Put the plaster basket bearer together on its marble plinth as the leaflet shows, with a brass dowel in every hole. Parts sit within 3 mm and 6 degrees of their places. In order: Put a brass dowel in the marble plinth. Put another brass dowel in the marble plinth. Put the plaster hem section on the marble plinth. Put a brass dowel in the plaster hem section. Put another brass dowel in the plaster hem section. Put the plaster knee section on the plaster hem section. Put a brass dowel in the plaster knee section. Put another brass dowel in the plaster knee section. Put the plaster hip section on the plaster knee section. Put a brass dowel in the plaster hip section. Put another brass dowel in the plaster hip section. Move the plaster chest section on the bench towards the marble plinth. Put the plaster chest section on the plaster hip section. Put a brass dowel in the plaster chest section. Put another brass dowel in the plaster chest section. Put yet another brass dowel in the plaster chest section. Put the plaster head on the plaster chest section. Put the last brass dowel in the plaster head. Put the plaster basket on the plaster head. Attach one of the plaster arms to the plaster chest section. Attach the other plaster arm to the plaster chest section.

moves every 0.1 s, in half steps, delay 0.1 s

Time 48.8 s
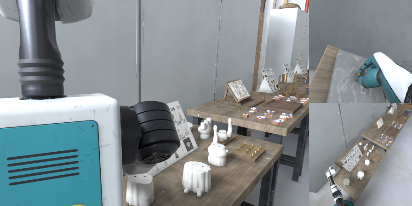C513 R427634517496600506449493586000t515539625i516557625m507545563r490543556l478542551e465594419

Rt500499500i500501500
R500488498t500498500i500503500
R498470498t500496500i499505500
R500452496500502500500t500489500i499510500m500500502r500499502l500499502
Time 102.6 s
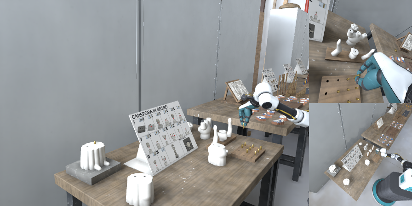C513 R626602581500600500467500594000t515536624i517555625m507545563r490543556l478542551e706591548

hold
hold
hold
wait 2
B504501505
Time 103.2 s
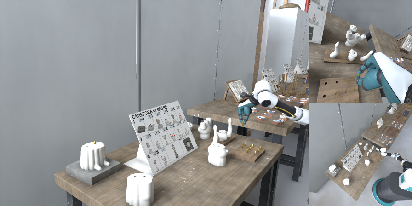C513 R625601582500600500467500594000t515536624i517555625m507545563r490543556l478542551e705589550

B511504515
B518507526
B525509535
B531512545
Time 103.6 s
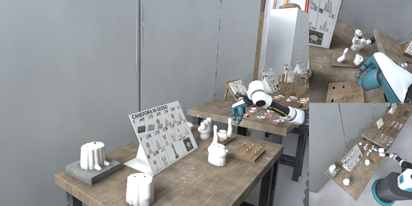C513 R612601578500600500461500592000t515536624i517555625m507545563r490543556l478542551e696589550

B537514553
B541516559
B545518565
B546519568
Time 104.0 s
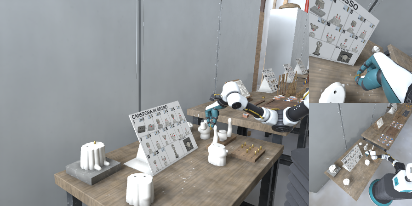C513 R571601561500600500447500585000t515536624i517555625m507545563r490543556l478542551e661590549

R498496496 B548520570
B548520570
B548519569
B546518566
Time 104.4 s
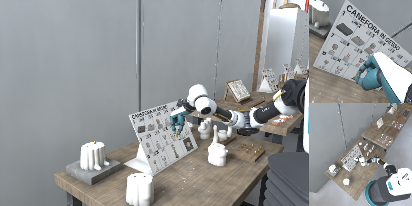C513 R524601531500600500430500571000t515536624i517555625m507545563r490543556l478542551e616589538

B543517563
B538516556
B533513548
B527510539
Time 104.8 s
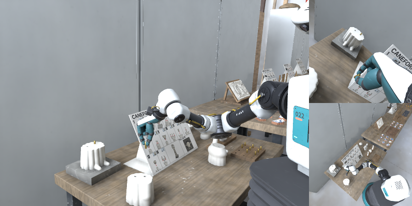C513 R490601498500600500418500557000t515536624i517555625m507545563r490543556l478542551e578589521

B521508530
B514505520
B506502509
hold
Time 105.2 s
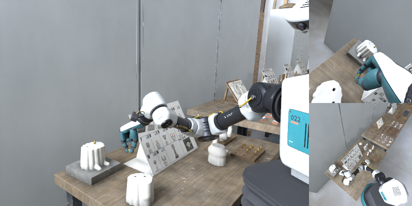C513 R478601481500600500414500551000t515536624i517555625m507545563r490543556l478542551e560588510

hold
hold
hold
hold
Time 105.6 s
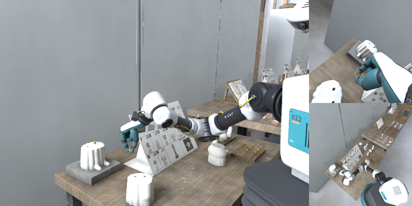C513 R478601481500600500414500550000t515536624i517555625m507545563r490543556l478542551e560589509

hold
hold
R479496513498504500500
R454496529498508498500
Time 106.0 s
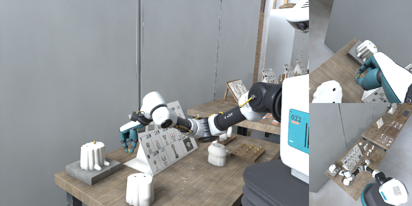C513 R478601481500600500414500551000t515536624i517555625m507545563r490543556l478542551e560589509

R427498544496510498500
R411498555496510498500
R402494562498512498500
R402490566500512500500
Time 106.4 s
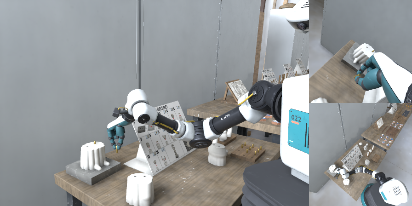C513 R462601491503600497418504556000t515536624i517555625m507545563r490543556l478542551e551591500

R406488566
R412488567504504502500
R420488563506502502500
R426488560506498504500
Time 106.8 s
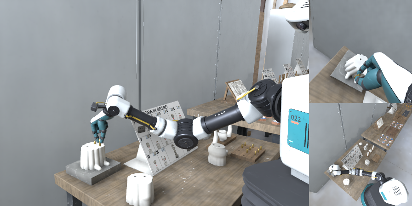C513 R442600505504600497420505560000t515536624i517555625m507545563r490543556l478542551e535585487

R436488556506496506500
R447490551506494506500
R462496540504494504500
R476504527504496504500
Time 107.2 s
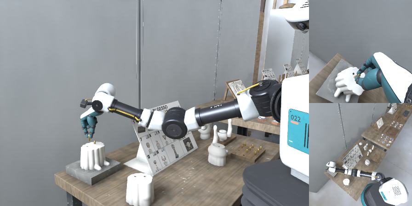C513 R429599516502600499418502558000t515536624i517555625m507545563r490543556l478542551e524572480

R489520513
R498530506502498502500
R502520500
hold
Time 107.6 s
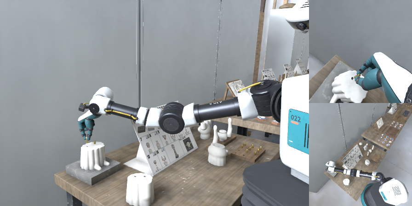C513 R426604519501600500417501556000t515536624i517555625m507545563r490543556l478542551e521566478

R506496498
R506496498
hold
R506498498502502504500
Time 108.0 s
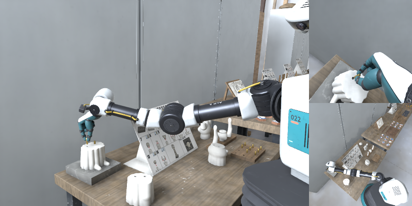C513 R426604519500600500417500556000t515536624i517555625m507545563r490543556l478542551e521567478

R508502498504502508500
R510506499504500508500t502508498
R510506499504498508500
R508506496
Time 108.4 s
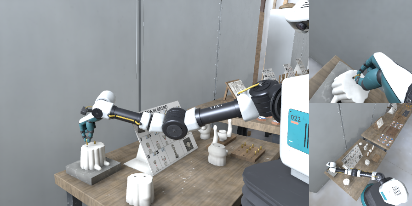C513 R426606519496600502418495556000t516536624i517554625m507545563r490543556l478542551e524572480

R506508498
R504506498
R504508498
R504508498
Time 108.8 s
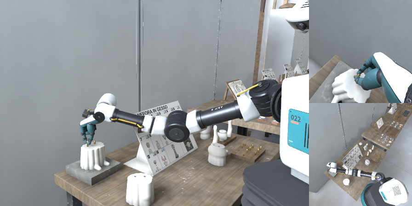C513 R427608519494600503417494556000t516536624i517554625m507545563r490543556l478542551e526576481

R504508498
R504508498
R504506498
R504506498
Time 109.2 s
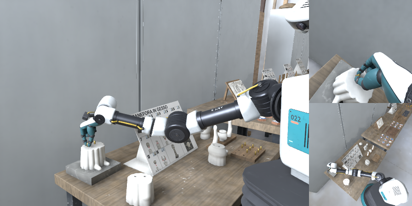C513 R427610519494600503417494556000t516536624i517554625m507545563r490543556l478542551e526576481

R504496498
hold
hold
hold
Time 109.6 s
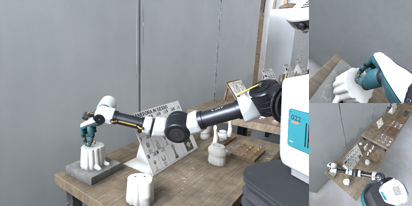C513 R427610519495600502417494556000t516536624i517555625m507545563r490543556l478542551e526576480

hold
Rt500508497
Rt500504499i501495499
R504494498t500500501i500499500
R504492498t500498500i500502500
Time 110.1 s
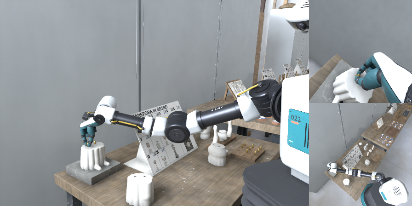C513 R427610519495600502417494556000t516537624i517555625m507545563r490543556l478542551e526576481

Rt500496500i499504499
R504480498t500491499i499510499m500500502r500499502l500499501
R504460500t500491500i499510500m500497504r500496504l500500503
R506448494t499495500m500500505r500499505l500499503
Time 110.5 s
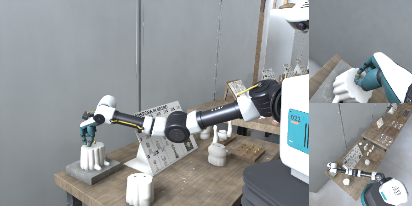C513 R427609519495600502417494556005t516532624i516559625m507545563r490543556l478542551e526576481

R509452485502502500500m500500504r500499503l501498506
R518464469504504498500m499500507r499501505
R531480450508504496500l500500503
R548492431508504496500m500500505l500500502
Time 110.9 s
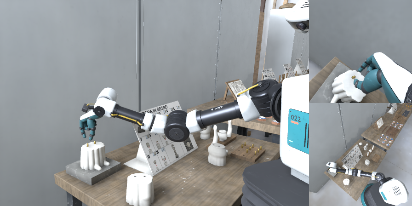C513 R428601516495600504418493557013t515527624i516567625m507544569r490541561l478539557e526576481

R565504416508506498500r500500502
R582512407506508500500
R592520407502508500500
R598520412500504502500r500499501l501500501
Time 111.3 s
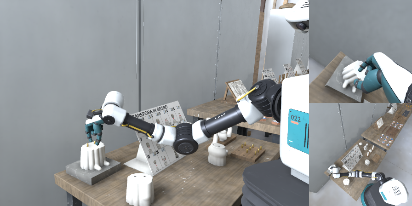C513 R438601503496599510420491559013t515527624i516567625m507543574r490541565l478539559e535590480

R601520416500502502500
R607518418500498502500
R609516422500492502500
R609514428500488504500
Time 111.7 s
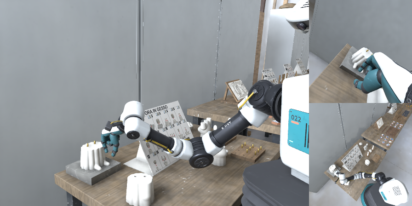C513 R461606483493599511422488561013t515527624i516567625m507544574r490540566l479539560e550604480

R608514432498482504500
R598516442496480504500
R581520455496484504500
R556526469498488502500
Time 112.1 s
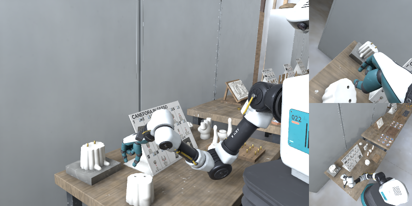C513 R482609470488599509416485552013t515527624i516567625m507544574r490540566l479539560e567614478

R529532484
R510528493500496500500
R504516498
hold
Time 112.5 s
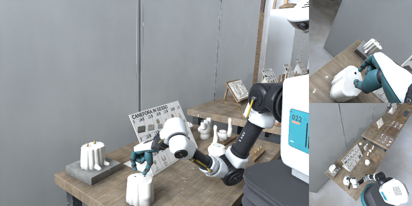C513 R490615466486599508413484547013t515527624i516567625m507544574r490540566l479539560e577618476

R502496498
hold
Ri499500500
Rt499493502i499510501m499501505r500500501
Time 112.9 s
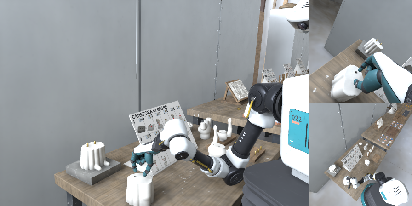C513 R490616466486599508413484547013t515527624i516567625m507544574r490540566l479539560e578618476

Rt498473501i500529498m498512524r500500513l500499504
Rt498456495i500550488m496546540r497525542l499505528
Rt500448483i502549483m497577530r496566545l494539545
Rt500462482i505530487m499574509r496588522l490579524
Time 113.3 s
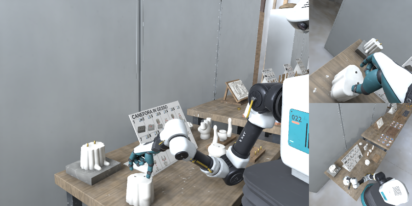C513 R490616466486599508413484547058t514503626i515595624m505556600r489541583l479538568e578618477

Ri506516490r500567497l489575500
Rt501492493l496548479
Rr502509495l501515487
R502498498t501503503i500494506m501494506r501496505l504496504
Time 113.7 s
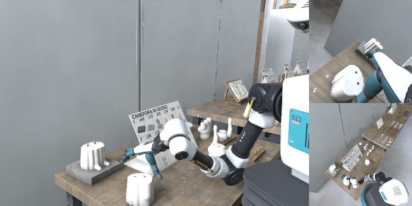C513 R490616466486599508413484547096t514465608i521628608m503629609r487628606l468618591e578618477

R500510494t501512509i500488510m501488510r500490509l503493507
R499524490t500512509i500487510m500488509r500488510l502493508
R499538490t500511507i500492505m500494504r500494504
R500544494i500494504m500495504r500494504l500496503
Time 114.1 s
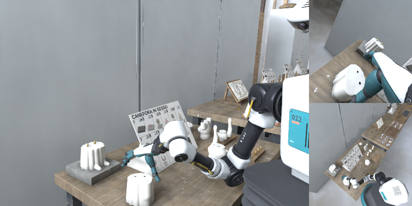C513 R489619466486599508413484547096t515473614i521619616m504619618r487621613l472615594e579619475

R502540496t500504502i500497502m500496502
R502530498t500498500i500498501m500499501
R502516498t500498499i500496502m500497501
R502504498i500499500m500499500
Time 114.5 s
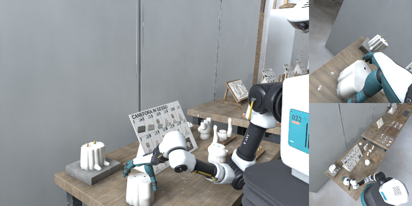C513 R489626465486599508413484547096t515480618i521614620m504615621r487615617l472609599e584621473

Rt500502500m500499500
Rt500506502i500499500m500499500
Rt500502501i500501500m500501500
Rt500505502i500497501m500498501r500494503l499498501
